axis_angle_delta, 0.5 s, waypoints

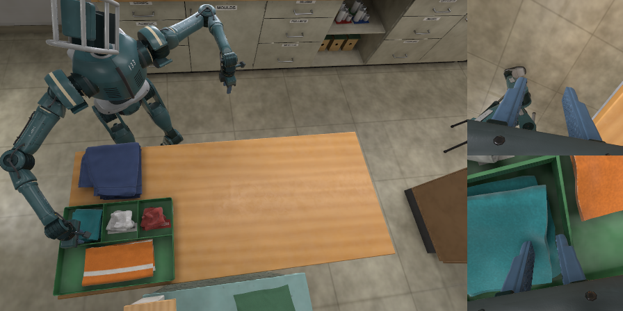R 479 -546 45, 6 -4 -100, 83 -55 7, 27. L 307 447 175, 1 0 -100, 94 -34 1, 44. Base. Camera 940 -160 1323, -25 30 -92, 64 76 8

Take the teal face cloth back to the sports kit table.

right position: 0.1 0.1 -1.1
base: 0.0 0.0 0.0
